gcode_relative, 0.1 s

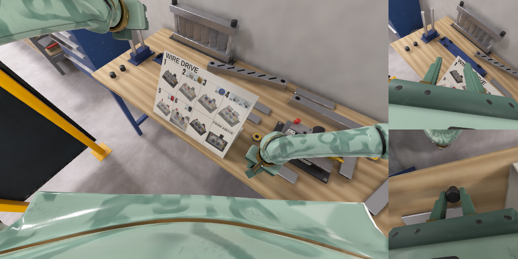R 290 -230 37, 0 0 -100, 57 82 0, 26. L 564 180 429, 82 0 -57, 0 -100 0, 46. Base. Camera 103 2 660, 50 2 -87, 3 -100 0

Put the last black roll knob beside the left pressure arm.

T1 G91 G1 X8.6 Y-12.9 Z14.0 A0.0 B-0.1 C2.0 S0.1
